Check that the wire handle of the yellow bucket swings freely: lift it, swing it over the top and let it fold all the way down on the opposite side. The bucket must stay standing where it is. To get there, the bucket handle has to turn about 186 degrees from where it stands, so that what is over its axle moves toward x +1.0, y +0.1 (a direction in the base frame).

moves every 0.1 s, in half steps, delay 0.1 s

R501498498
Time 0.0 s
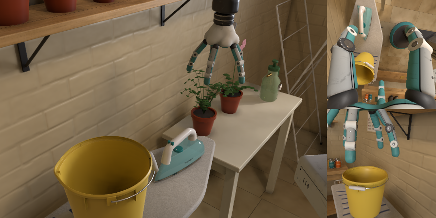C530 R546601492500600500512500401158t500410647i585472647m553573647r447573647l415472647e599510410

Ri502499499l498499499
Ri510497495l490497495
Ri519494489l481494489
Ri518494489l482494489
Ri516495489l484495489
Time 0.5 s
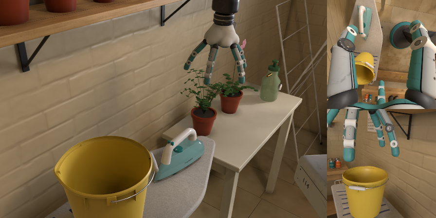C530 R546601492500600500512500401158t500410647i598468640m553573647r447573647l402468640e599510410

Ri512496491l488496491
hold
hold
R501500498500504500500
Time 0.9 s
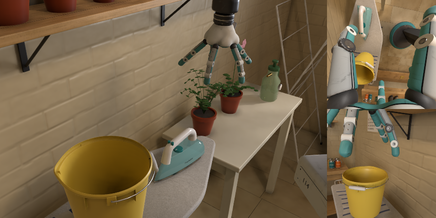C530 R546601492500600500512500401158t500410647i612463630m553573647r447573647l388463630e599510410

R494508492494520498500t500504500m498497500r502497500
R487516486490540499500t500507500m496494500r504494500
R480522482486554496500t500510500m494492500r506492500
R479524480483562495500t500510500m494492500r506492500
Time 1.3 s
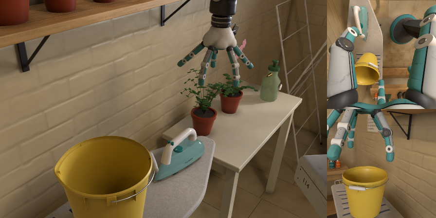C530 R544603490500600495491495401153t500416647i613463629m550568647r450568647l387463629e598510412

R477526477481568493500t500509500m494492500r506492500
R480528476482572491500t500507500m494491500r506491500
R478528473480574488500t500505500m494491500r506491500
R481528472480574488500t500505500m494491500r506491500
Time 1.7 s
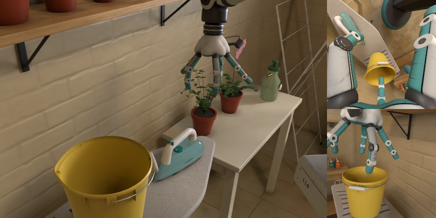C530 R539610485500598481442484420128t500427647i613463629m542558647r458558647l387463629e594513417

R483532472480574488500t500506500m493491500r507491500
R483532472478572488500t500507500m493491500r507491500
R483530472477572485500t500508500m493491500r507491500
R483528472477572485500t500508500m493491500r507491500
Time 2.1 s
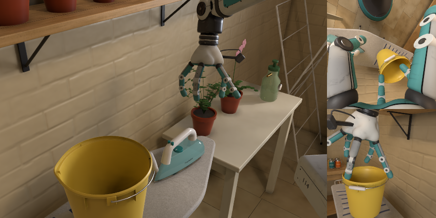C530 R534616479495594467407483466106t500434647i613463629m534547647r466547647l387463629e590516422

R483528472477572485500t500508500m493491500r507491500
R483528472477572485500t500508500m493491500r507491500
R483528472477572485500t500508500m493490500r507490500
R480524474477570485500t500509500m497495500r503495500
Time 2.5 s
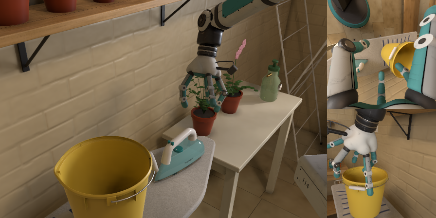C530 R530623473484588456403494522082t500444647i613463629m527537647r473537647l387463629e589518425

R480520476477570487500t500510500m497495500r503495500
R479518478475572487500t500511500m498497500r502497500
R479520480473572484500t500512500
R476520481475570485500t500508498i499500501m495493498r505493498l501500501
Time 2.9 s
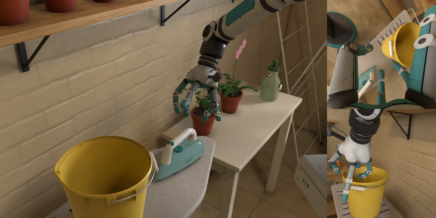C530 R524628468469582453429512569064t500457647i613463629m523531647r477531647l387463629e589519426

R474520482475570485500t500501500i500501500m499499500r501499500l500501500
R476518483474570482500t500501500i500500499l500500499
R476516483474570482500
R474516482473570484500i503499497l497499497
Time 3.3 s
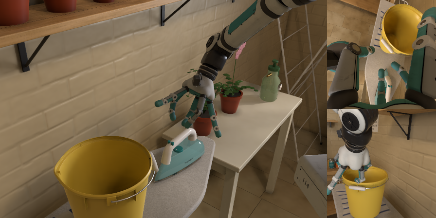C530 R518632465455579457476535590057t500462647i610464632m521529647r479529647l390464632e589518426

R474516482473568484500
R474518482472568482500i504499496l496499496
R473516484472566482500l497499497
R475514485473564484500
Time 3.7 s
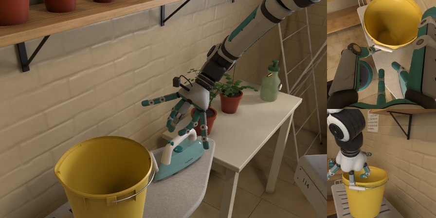C530 R512636462446577467528554580057t500463647i611464631m521529647r479529647l389464631e589517423

R479512486477560487500i502499498l497499497
R483512485478556488500
R485510486478550488500
R489510487480544490500i503499497
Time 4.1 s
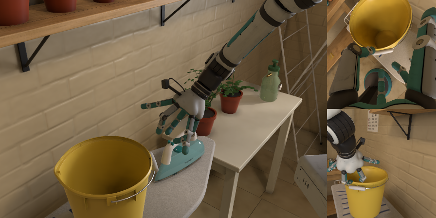C530 R507640459442578478563561548057t500463647i611464631m521529647r479529647l388464630e588516420

R492508490485536494500
R496506493489528495500
R497502495493518496500
R499502496495512496500
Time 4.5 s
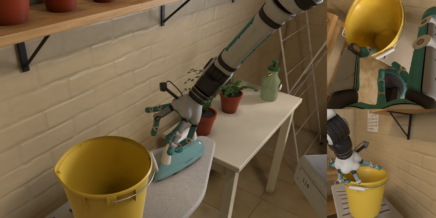C530 R505642458441579484575561524057t500463647i611464631m521529647r479529647l388464630e587515418

hold
R501500498500502500500
hold
hold
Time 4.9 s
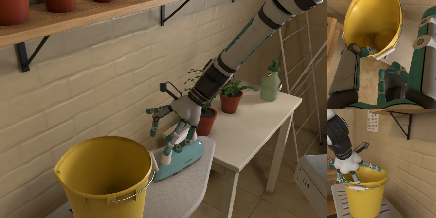C530 R505642457441579485577561519057t500463647i611464631m521529647r479529647l388464630e587515417

hold
hold
hold
R502496499
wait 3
R495520496499500502500
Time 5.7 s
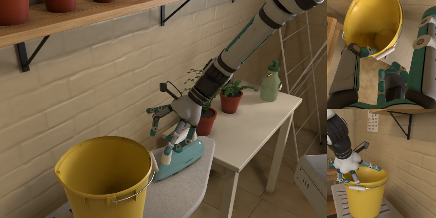C530 R505642457441579485577561520057t500463647i611464631m521529647r479529647l388464630e587515417

R487540494499502504500
R483548493499502504500
R486548492
R488548492499500504500
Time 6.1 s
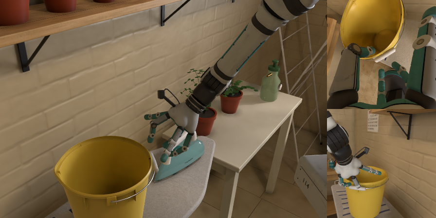C530 R502649456440578485576562519057t500463647i611464631m521529647r479529647l388464630e582519421

R487544494
R485538496
R481532495499500502500
R477524492
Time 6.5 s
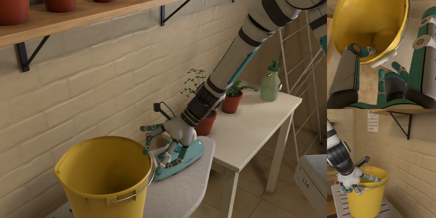C530 R498659455438577485575564518057t500463647i611464631m521529647r479529647l388464630e576524426

R477512492
R479496492502500499500
R485484494504500495500
R495472496502500492500
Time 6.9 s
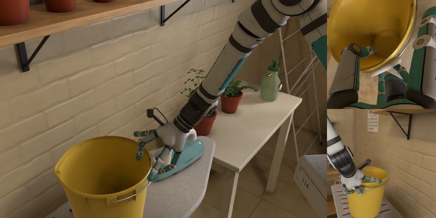C530 R493662454438577485575563519057t500463647i611464631m521529647r479529647l388464630e572527426

R501464498503500490500
R499456498504500486500m500500499r500500499
R495454496502500484500
R489452495503500480500
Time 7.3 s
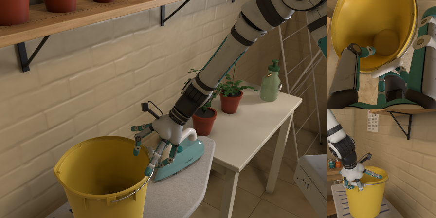C530 R492655453445582486580557520058t500463647i611464631m522530647r479530647l388464630e574523421

R485454496506500479500r499500500
R490470497504500486500
R498490499502500494500
hold
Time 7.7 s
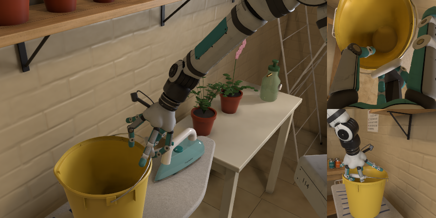C530 R490647453456589489586546521059t500463647i611464631m522530646r478530646l388464630e575520416

hold
R489472493502500492500
R474446489505500483500r501500500
R462440488506500477500
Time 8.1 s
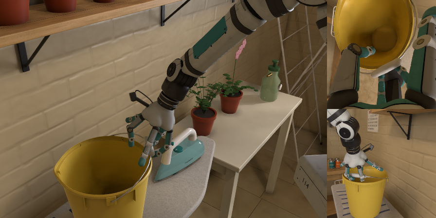C530 R489645453458590489588543522059t500463647i611464631m522530646r478530647l388464630e575520415

R453448489506502477500
R444456487508502479500m500500501
R436460485507500481500
R430462483507500481500
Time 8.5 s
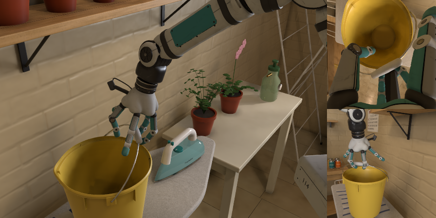C530 R478634450474596494594527523059t500463647i611464631m522530646r478530647l388464630e571521411

R428466482509502484500m500499500
R431478481510502486500
R433494480511500489500
R435514480511500491500
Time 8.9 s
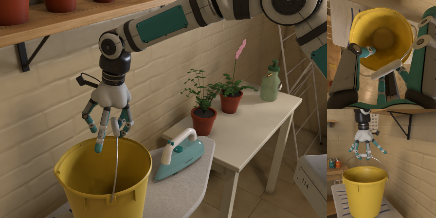C530 R463627447487599501596513523059t500463647i611464631m522530647r478530647l388464630e559528410

R439530481510500494500
R444538485
R450542486501500502500
R454546487499500504500
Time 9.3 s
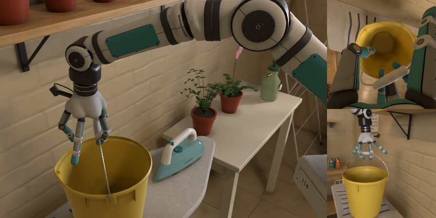C530 R449633443492599507597506524059t500463647i611464631m522530647r479530647l388464630e547541408

R454550487
R458552488496500501500
R463554490494500500500
R471552494494500500500
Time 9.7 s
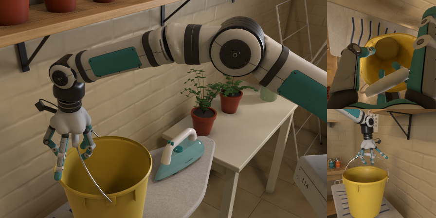C530 R438644440492599506597507524059t500463647i611464631m522530647r479530647l388464630e538555409

R478550496494500498500
R486548496494498498500t500501500
R494546498494498498500
R498542499496500501500
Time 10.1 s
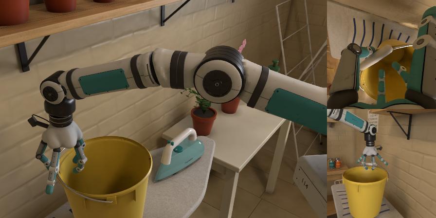C530 R433656439493600501597506524059t500462647i611464631m522530647r479530647l388464630e533570411

R500538500t500501499
R497532497497500503500
R495526496t500501499
R497514497t500501500
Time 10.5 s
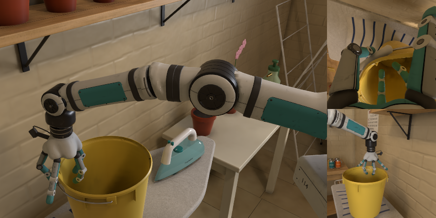C530 R431665439493600498597508524059t500463646i611464630m522530647r479530647l388464630e531577412

hold
hold
Rt500499500
hold
hold
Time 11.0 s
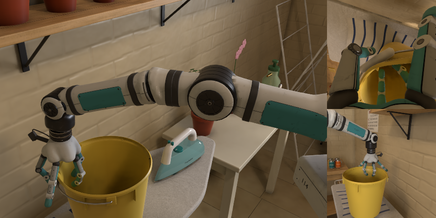C530 R431667439492600498597508524058t500463646i612464630m522530647r479530647l388464630e531580412

R495488496t500497500m502503499r498502500
R489476495499500502500t500493500m504506499r496505500
R489468495501500502500t500490500m506508500r494508500
R494462498503500505500m505507500r495507500
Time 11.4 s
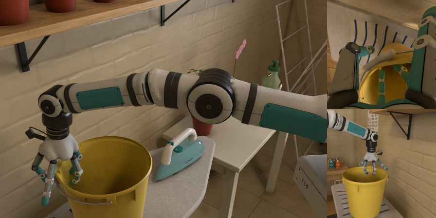C530 R429664438492600498597509524067t500458646i612464630m524533646r476533647l388464630e530582411

R501456498505500505500
R507450496506500508500
R513444491509500511500
R517438490509500513500
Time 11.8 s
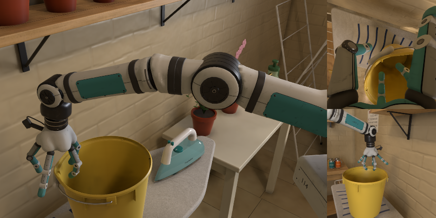C530 R428655438487599502596513524080t500452646i612464630m528539646r472539647l388464630e532572410

R523434485511500513500
R526432480511500513500
R524430480511500513500
R521438485508500510500
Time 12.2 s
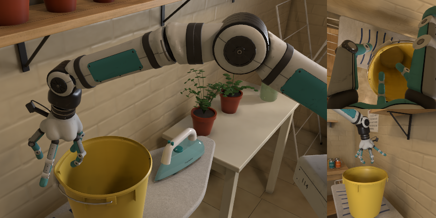C530 R432641434476597510594521525080t500452646i612464630m528539646r472539647l388464630e540550405

R513462491505500505500
hold
hold
hold
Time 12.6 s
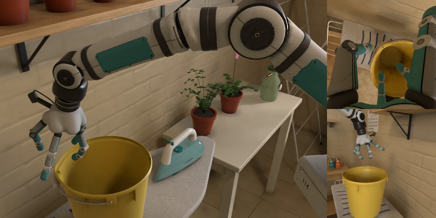C530 R434634433473595513594523526080t500452646i612464630m528539646r472539647l388464630e545541403

hold
hold
hold
hold
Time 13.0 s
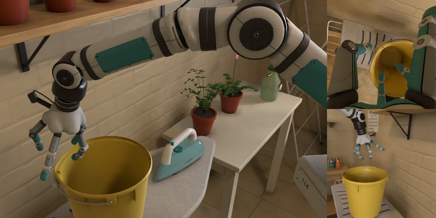C530 R434634433473595513594523526080t500452646i612464630m528539646r472539647l388464630e545541403

hold
hold
hold
hold
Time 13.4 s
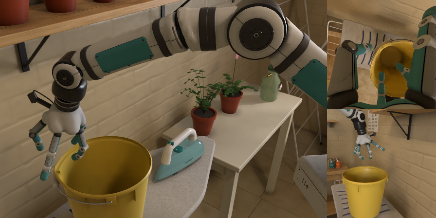C530 R434634433473595513594523526080t500452646i612464630m528539646r472539647l388464630e545541403

done
